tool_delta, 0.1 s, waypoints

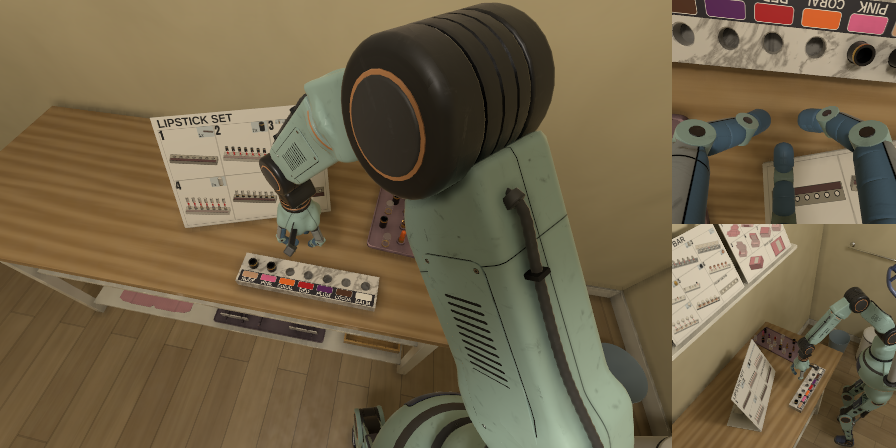R -76 629 385, 1 100 6, -81 -2 59, 27, tips 0 -21 146, 19 11 146, -19 10 146. Base. Head -3 56. Camera 746, 0 83 56, 100 0 0

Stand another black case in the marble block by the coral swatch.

R445463503500497489500t500502500i499499500m501500500 B500500500 E497502
